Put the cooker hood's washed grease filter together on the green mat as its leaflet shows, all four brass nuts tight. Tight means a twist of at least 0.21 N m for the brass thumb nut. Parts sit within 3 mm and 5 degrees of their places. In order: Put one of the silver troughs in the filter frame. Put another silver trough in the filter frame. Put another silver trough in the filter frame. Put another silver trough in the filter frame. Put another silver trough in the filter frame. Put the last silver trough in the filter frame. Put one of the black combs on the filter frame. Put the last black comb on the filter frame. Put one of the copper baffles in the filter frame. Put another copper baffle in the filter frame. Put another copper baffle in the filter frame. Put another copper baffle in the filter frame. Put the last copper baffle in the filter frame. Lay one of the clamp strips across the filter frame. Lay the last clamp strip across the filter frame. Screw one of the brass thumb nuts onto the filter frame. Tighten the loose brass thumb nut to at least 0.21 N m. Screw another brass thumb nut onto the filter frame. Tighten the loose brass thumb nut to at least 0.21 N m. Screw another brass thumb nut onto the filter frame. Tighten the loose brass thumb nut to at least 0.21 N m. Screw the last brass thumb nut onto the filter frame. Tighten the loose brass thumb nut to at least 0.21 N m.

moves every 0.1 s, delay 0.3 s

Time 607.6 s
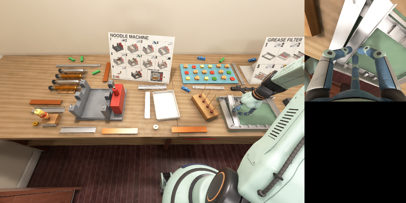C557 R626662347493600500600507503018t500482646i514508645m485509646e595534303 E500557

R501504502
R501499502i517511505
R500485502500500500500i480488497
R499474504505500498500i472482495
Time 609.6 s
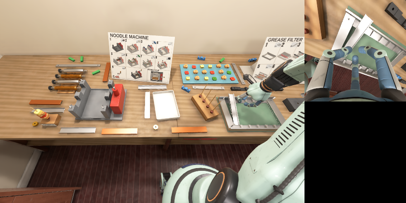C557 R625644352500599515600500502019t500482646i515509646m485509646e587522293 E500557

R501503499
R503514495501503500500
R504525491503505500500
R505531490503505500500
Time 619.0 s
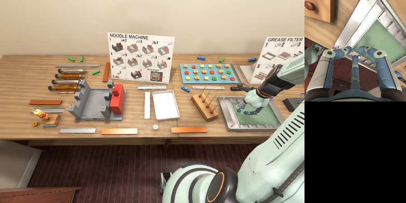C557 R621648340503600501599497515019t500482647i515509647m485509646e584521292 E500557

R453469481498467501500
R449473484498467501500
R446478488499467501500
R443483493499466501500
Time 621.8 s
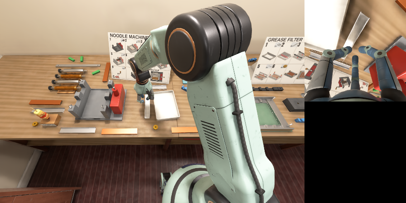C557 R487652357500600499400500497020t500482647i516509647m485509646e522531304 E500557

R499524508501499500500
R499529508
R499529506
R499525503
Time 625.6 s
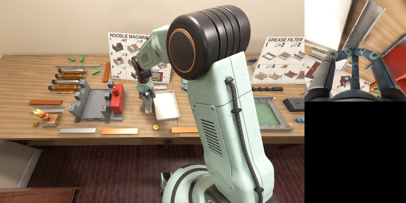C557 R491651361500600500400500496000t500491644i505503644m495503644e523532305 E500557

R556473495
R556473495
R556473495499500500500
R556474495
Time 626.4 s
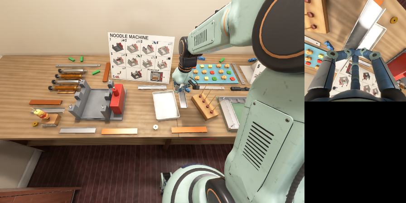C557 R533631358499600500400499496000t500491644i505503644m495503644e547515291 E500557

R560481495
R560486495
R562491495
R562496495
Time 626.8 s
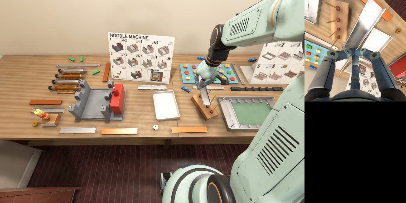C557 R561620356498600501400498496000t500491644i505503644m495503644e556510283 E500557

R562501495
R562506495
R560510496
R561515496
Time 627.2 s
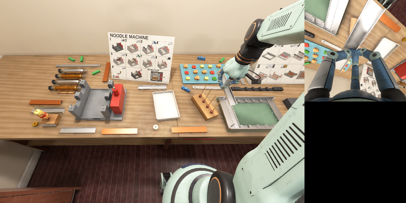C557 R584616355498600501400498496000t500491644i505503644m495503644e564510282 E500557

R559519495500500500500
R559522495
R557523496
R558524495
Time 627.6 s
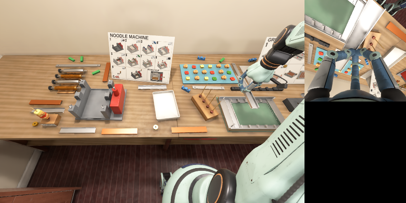C557 R611620353498600500400498496000t500491644i505503644m495503644e575515287 E500557

R557524495
R557525495
R556525496
R557527496
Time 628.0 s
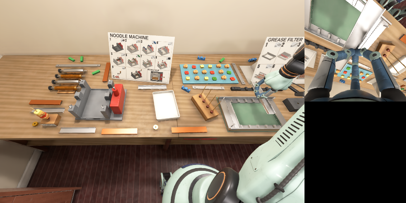C557 R639631351497600500400497496000t500491644i505503644m495503644e590524293 E500557

R554528496
R549531496500500500500
R541533497
R524532498
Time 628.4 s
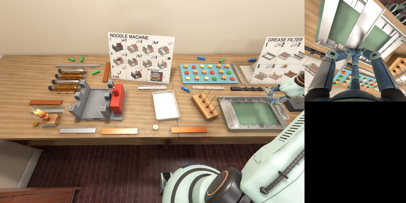C557 R663642350497600500400497496000t500491644i505503644m495503644e606538298 E500557

R509527500
R501515501
hold
R499501500
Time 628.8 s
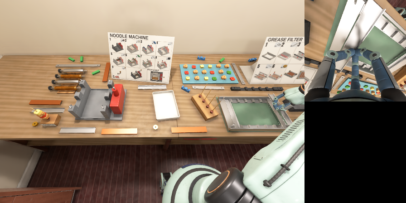C557 R677656349496600500400496496000t500491644i505503644m495503644e618554300 E500557

hold
R500501500
R499502500
R498505499
R498510500
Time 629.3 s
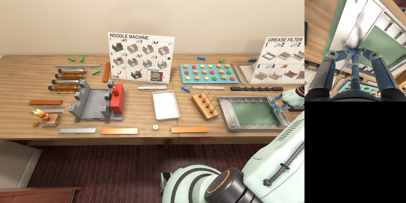C557 R677658349497600500400497496000t500491644i505503644m495503644e619556301 E500557

R499514500
R500514500
R500513500
R500510500t500519488
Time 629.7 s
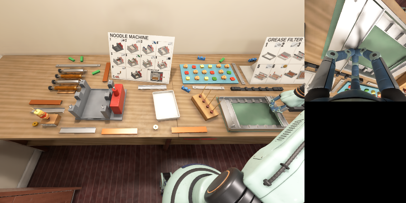C557 R677660349497600500400497496000t500491644i505503644m495503644e619557301 E500557

R500508500
R500509501t500519488i473483476m526484477
R500510501i473483475
Rt500520487i472483474m527484476
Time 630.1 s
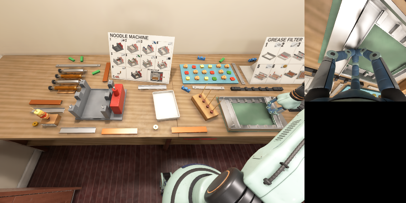C557 R677665349497600500400497496000t500492643i505504644m495504644e620559302 E500557

R501501501m526484476
Rt500520487i473484475m526484477
Rt500519488i474484477m525485478
Rt500515491i480487483m520488484
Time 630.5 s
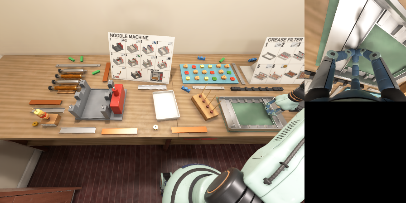C557 R677668349497600500400497496000t500492643i505504644m495504644e620561302 E500557

R501500501t500505497i492495495m507496495
R501501501t500499500i501500500m499500500
Rt500497500i502501500m497501500
Rt500497500i503501500m497501500
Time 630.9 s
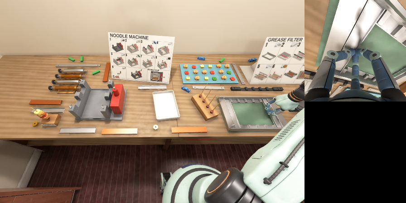C557 R677668349497600500400497496000t500492644i505504644m495504644e620561302 E500557

R500498500
R500496500
R500492500t500501500
R500487500
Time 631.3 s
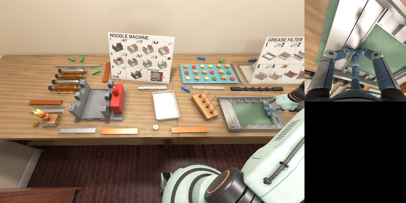C557 R677668349497600500400497496005t500488644i507506645m492506644e620561302 E500557

R500477500t500499501i504502501m497501501
R500470499t500496502i505502501m496502501
R500470500t500495502i505502501m495502502
R500477500
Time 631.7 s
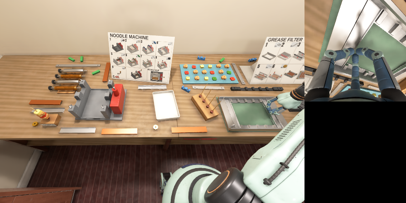C557 R677664349497600500400497496006t500489644i508506645m491506644e620559302 E500557

R500487500t500498501i502501501m498501501
hold
Rm499501500
Ri501500500
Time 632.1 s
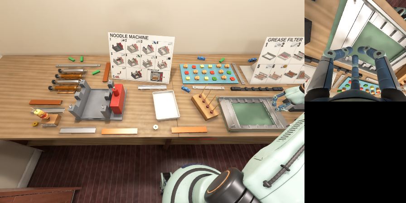C557 R677652349497600500400497496016t500484646i514508646m486508646e617553300 E500557

R498499501500501500500t500499500
R488494504500503500500
R475488508500506500500
R461481512500510500500
R451477515499512500500
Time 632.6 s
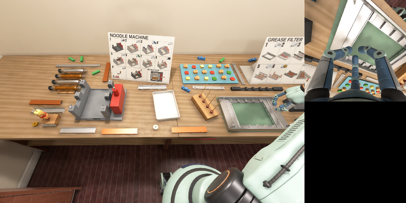C557 R676651349497600500400497497018t500483646i515508647m485509646e617552300 E500557

R448475516499513500500
R446475516499513500500
R447475516500513500500
R447474517500514501500
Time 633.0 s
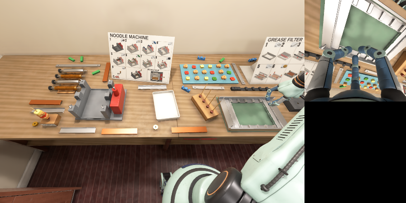C557 R661644353498600500401498510019t500482646i515508647m485509646e607541300 E500557

R446474517499514501500
R447475516499513501500
R447476517500513501500
R448477517500513501500
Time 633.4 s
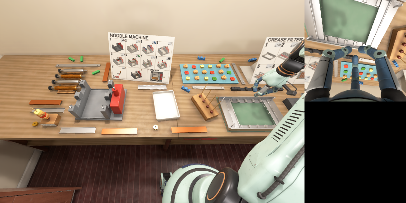C557 R638633360498600501405498530019t500482646i515508647m485509646e592529299 E500557

R446479517499513500500
R445482517499513500500
R445487517500513501500
R442491518500514501500
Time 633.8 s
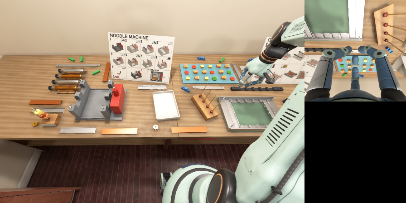C557 R617624366498600501412498547019t500482646i515508647m485509646e579522297 E500557

R442496518500514500500
R443499518500513500500
R444504518500513501500
R442509518500513501500
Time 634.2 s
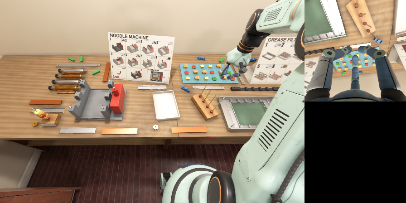C557 R589616373499600500424499565019t500482646i515508647m485509646e568519297 E500557

R444514518500513500500
R446517517500513500500
R445520517500513501500
R447521517501513501500
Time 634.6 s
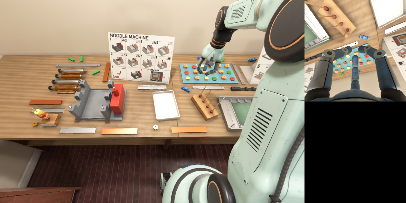C557 R564618381499600500439500579019t500482646i515508647m485509646e559521301 E500557

R446522517501513500500
R446522517500513500500
R447522516500513501500
R447522517501513501500
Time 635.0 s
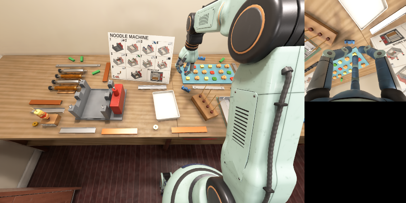C557 R540626387500600500456500590019t500482646i515508647m485509646e549527309 E500557

R447522517501513500500
R448522516501513500500
R452522515501513500500
R458522513500511501500
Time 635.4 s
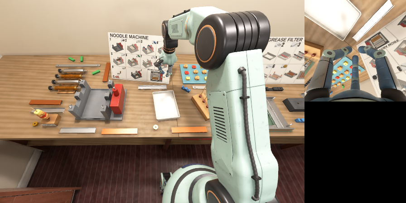C557 R516635394500600500475500597019t500482646i515508647m485509646e537539317 E500557

R475524508500507501500
R492524503501504501500
R500514501
hold
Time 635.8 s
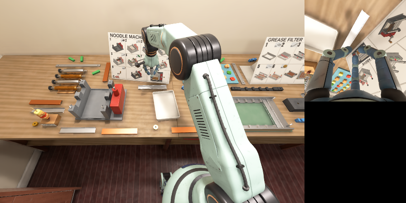C557 R497644399501600500492500600019t500482646i515508647m485509646e526554324 E500557

R501501500
hold
hold
hold
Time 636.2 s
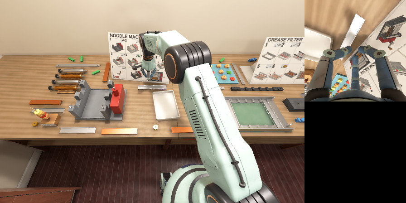C557 R492652400500600500497500600019t500482646i515508647m485509646e524558325 E500557

R507512499
R514524497500499499500
R514529496
R509527497500499500500
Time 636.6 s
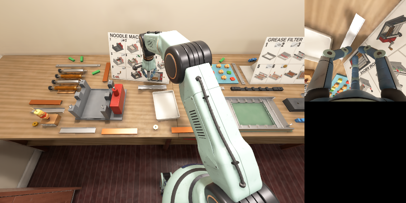C557 R493652401499600500497500600019t500482646i515508647m485509646e524558325 E500557

R505524499
R502520500
R500515500
R500510500
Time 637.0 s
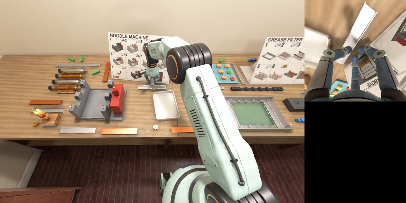C557 R498663399500600500496500600019t500482646i515508647m485509646e526561327 E500557

R500505500
hold
Rt500499501
hold
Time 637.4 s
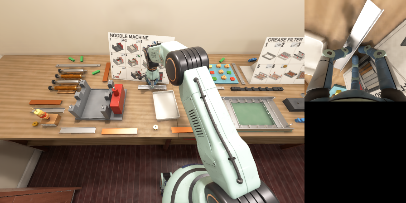C557 R498670399500600500495500600019t500483646i515508647m485509646e525565329 E500557

Rt500503501i495498500m504498500
R500503500
R500504501t500504500i495497500m504498500
Rt500505500m504498500
Rt500509496i488493493m511493494
R500502501t500521488i473484479m526485480
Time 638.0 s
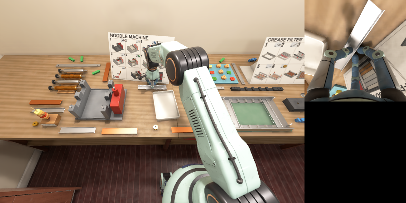C557 R498669399500600500496500600012t500485646i511507647m488507647e525565329 E500557

R500499501t500527481i467480468m532481469
R500494500t500523485i472483475m527484476
R500487500t500521486i474484477m525485478
R500478500t500519488i476485479m524486480
